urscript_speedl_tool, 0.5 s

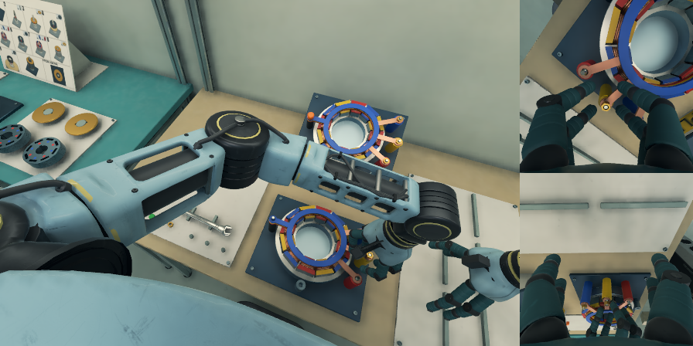R 378 543 97, -24 97 10, -38 0 -92, 112, tips 19 -66 132, 19 66 131, -19 66 131, -19 -66 131. L 233 551 144, -8 100 -3, -37 0 93, 26, tips 19 21 131, 19 -21 131, -19 -21 131, -19 21 131. Base. Camera 1530, 0 83 55, 100 0 0

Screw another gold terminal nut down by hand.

speedl(in_tool([0.000, 0.000, 0.000, 0.00, 0.00, 0.00]), a=5) # right
rq_move(0) # right
set_thumb([0.000, 0.000, 0.000]) # right
set_index([0.000, 0.000, 0.000]) # right
set_middle([0.000, 0.000, 0.000]) # right
set_ring([0.000, 0.000, 0.000]) # right
speedl(in_tool([-0.016, -0.029, -0.001, 0.16, 0.00, -1.90]), a=5) # left
rq_move(195) # left
set_thumb([0.000, 0.000, 0.000]) # left
set_index([0.000, 0.000, 0.000]) # left
set_middle([0.000, 0.000, 0.000]) # left
set_ring([0.000, 0.000, 0.000]) # left
set_base([0.000, 0.000, 0.000])
